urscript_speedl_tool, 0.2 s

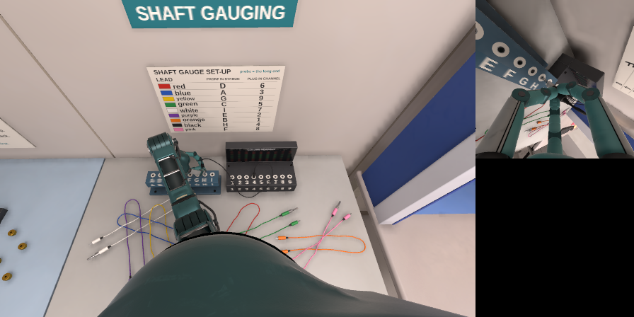R -144 724 449, 55 76 34, 74 -63 22, 4, tips 0 -4 147, 12 7 152, -12 7 152. Base. Camera 1728, 0 83 56, 100 0 0

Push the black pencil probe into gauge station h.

speedl(in_tool([-0.004, -0.018, 0.021, 0.00, 0.00, 0.00]), a=5)
rq_move(255)
set_thumb([0.000, 0.000, 0.000])
set_index([0.000, 0.000, 0.000])
set_middle([0.000, 0.000, 0.000])
set_base([0.000, 0.000, 0.00])
